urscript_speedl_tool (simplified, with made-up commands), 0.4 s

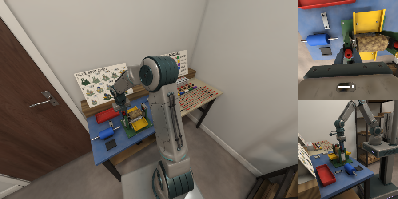R -186 567 478, 0 100 1, 85 0 52, 27. Base. Camera 1543, 0 66 75, 100 0 0

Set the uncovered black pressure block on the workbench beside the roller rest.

speedl(in_tool([0.048, -0.096, -0.083, 0.00, 0.00, 0.00]), a=5)
rq_move(254)
set_base([0.000, 0.000, 0.000])
